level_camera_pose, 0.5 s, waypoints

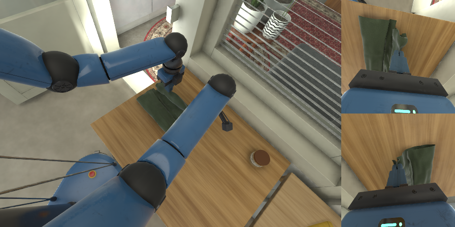R 173 598 265, 0 100 0, -76 0 -65, 2. L 49 600 410, 0 100 0, 76 0 65, 2. Base. Camera 679, 9 90 43, 100 -9 0
R543649316500600500424500435002 L512650353500600500576500565002 B500500500

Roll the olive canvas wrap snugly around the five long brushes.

R544650316500600500424500435000 L512650353500600500576500565000
